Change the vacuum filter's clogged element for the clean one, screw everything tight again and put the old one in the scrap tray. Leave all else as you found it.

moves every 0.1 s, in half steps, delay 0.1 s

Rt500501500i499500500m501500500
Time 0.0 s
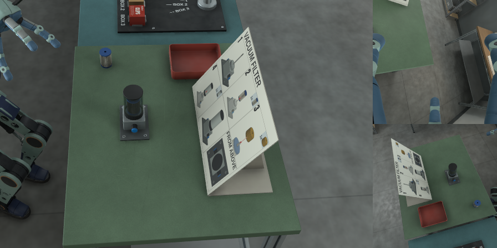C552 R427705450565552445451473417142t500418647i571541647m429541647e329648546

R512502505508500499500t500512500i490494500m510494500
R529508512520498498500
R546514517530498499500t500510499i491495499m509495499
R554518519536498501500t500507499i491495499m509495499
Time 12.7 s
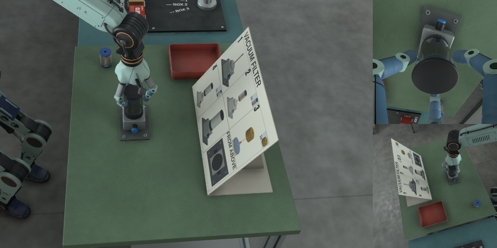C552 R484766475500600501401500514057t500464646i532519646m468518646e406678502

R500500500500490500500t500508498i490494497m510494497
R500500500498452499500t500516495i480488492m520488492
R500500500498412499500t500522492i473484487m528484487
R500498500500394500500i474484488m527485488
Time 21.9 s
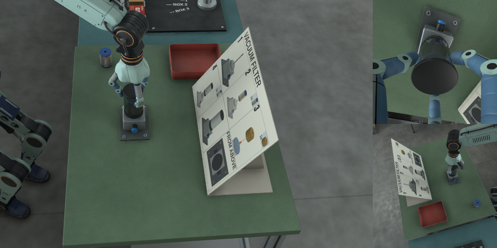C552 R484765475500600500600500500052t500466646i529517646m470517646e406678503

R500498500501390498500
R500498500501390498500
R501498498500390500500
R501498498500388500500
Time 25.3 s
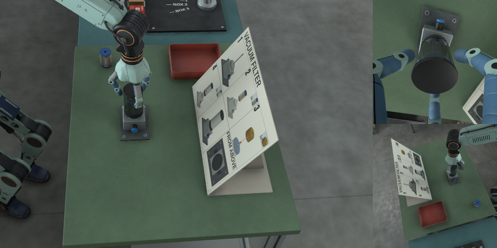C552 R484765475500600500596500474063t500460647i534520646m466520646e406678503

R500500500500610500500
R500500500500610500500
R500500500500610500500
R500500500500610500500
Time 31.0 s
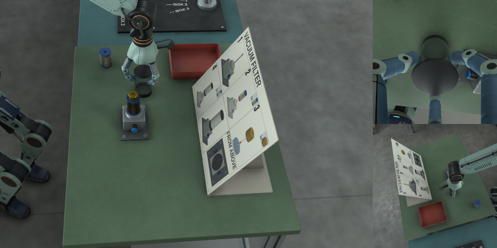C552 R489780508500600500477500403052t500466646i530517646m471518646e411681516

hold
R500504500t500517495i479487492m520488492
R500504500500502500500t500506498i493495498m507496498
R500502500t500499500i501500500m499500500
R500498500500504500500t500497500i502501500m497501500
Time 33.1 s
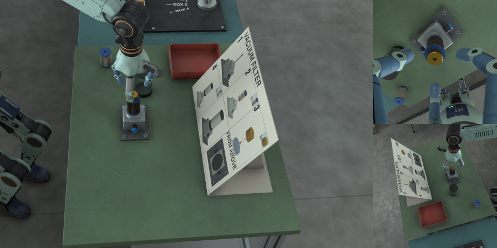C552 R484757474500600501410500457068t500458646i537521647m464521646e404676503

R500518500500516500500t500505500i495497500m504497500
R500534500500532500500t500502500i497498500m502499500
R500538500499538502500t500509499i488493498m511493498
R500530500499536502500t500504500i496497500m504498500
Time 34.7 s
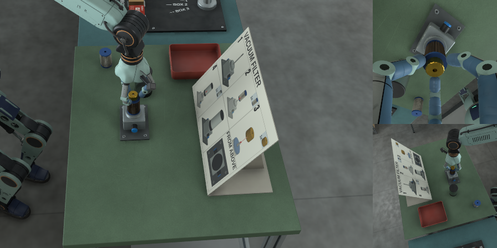C552 R484765474500600500401500484036t500477647i524514646m477514646e406678503

Rt500505500i501500500
Rt500505498i493496498m507496498
R500500500500496500500t500513493i483490492m518489491
R497500500500486500500t500521488i474485485m527485484
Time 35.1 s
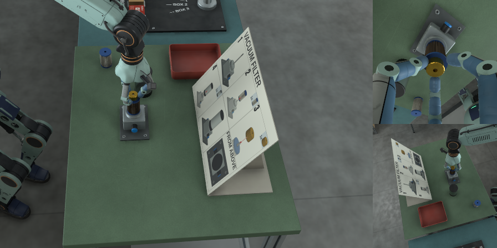C552 R484765475500600500401500483032t500481647i523513646m478513646e406678503

R497500500500472500500t500521488i478487487m523486485
R498498499500454500500i480488488m522487486
R498498499500438500500
R498498499500420500500
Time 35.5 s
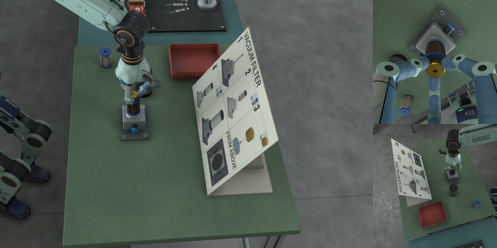C552 R484765475500600500407500463021t500483645i516510643m482509644e406678503

R498498499500402500500
R498498499500394497500
R498498499500394497500
R498498499500392500500
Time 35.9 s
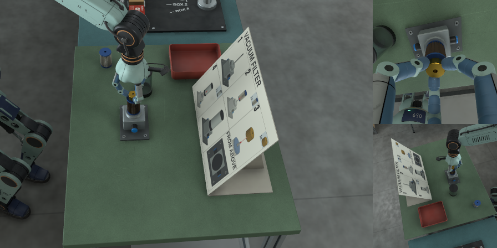C552 R484765475500600500451500413021t500483645i516510643m482509644e406678503

R500498497500392500500
R500498497500392500500i482487489m523489487
R500498497498396499500
R500498497498392499500
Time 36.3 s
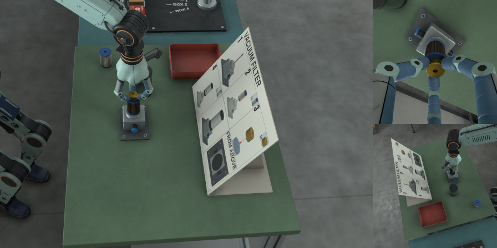C552 R484765475500600500528500404021t500483645i516510643m482509644e406678503

R500498497500394500500
R503498497500392500500
R503498497501394498500
R501498498501392498500
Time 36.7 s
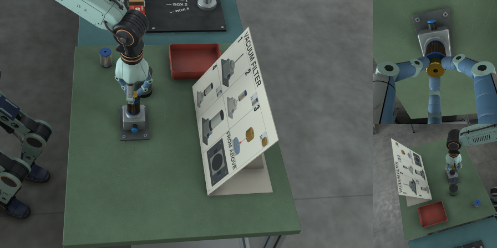C552 R484765475499600500588500453021t500483645i516510644m483509644e406678503

R503498500498394499500i481487488
R503498500498394499500
R503498500500394500500
R503498500500394500500
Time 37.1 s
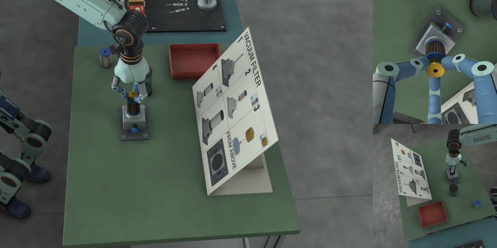C552 R484765475500600500595500531021t500483645i516510644m483510644e405678503

R503498500501394498500
R502498501501394498500
R502498501500394500500
R502498501500396500500
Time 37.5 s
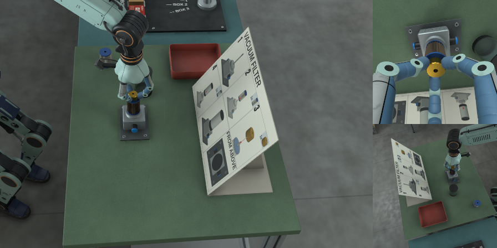C552 R484765474500600500544500590021t500483645i517510644m483510644e406678503

R502498501501396498500
R502498501501394498500i482486487m521487486
R500498503498396499500
R500498503498394499500
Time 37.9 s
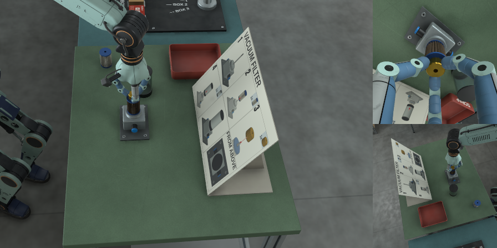C552 R484765474500600500467500594021t500483645i517509644m483510644e406678503

R499498502500400500500
R499498502500440500500
R499500502500478500500
hold
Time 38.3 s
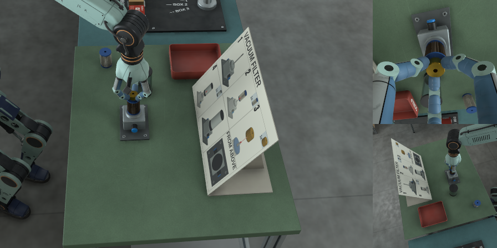C552 R484765474500600500416500554021t500483645i517509643m483509644e406678503

hold
R499498502500504500500t500515492i486490492m517491491
Rt500505498i495496498m506497498
Rt500499500i501501500m499500500
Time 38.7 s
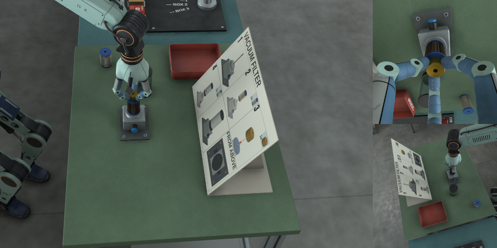C552 R484765474500600500415500553021t500482646i517509643m483509644e406678503

R500500500500510500500t500498500i502501500m498501500
R500500500500548500500
R500500500502590501500
R500500500502608501500
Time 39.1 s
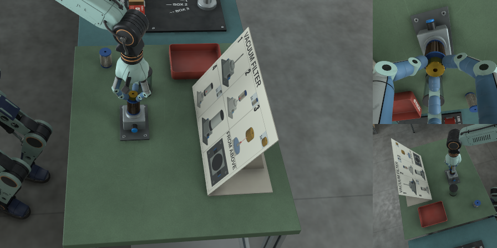C552 R484764475500600500425500566027t500479646i519510644m481510645e406678503

R500500500500610500500m501499500
R500500500500608500500
R500500500500610500500
R500500500499612502500i499500500
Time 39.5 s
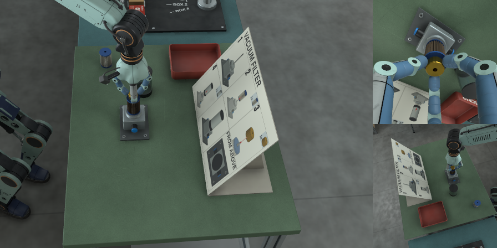C552 R484764475500600500496500600026t500479646i519510644m481509644e405678503

R500500500500610503500t500500499
R500500500500610500500
R500502500500610500500
R500500500500608500500t500501500
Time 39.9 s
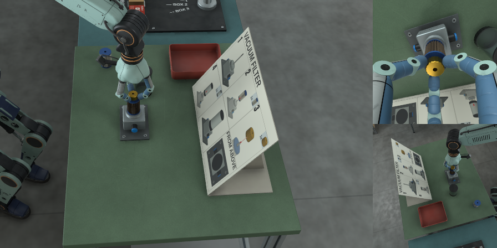C552 R484764474500600500573500569026t500479645i519510644m481509645e406678503

R500500500500610500500i498499499
R500500500500610500500
R500500500500608500500
R500500500502612501500
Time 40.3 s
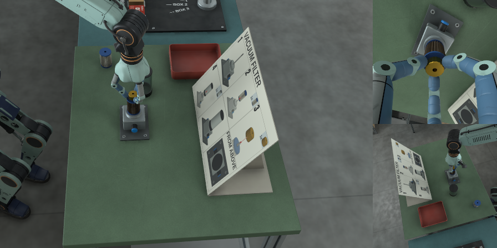C552 R484764475500600499600500493026t500479646i518510644m481509645e406678503

R500500500500612500500
R500500500500610500500i498500500
R500500500500610500500m501500499
R500500500500610500500
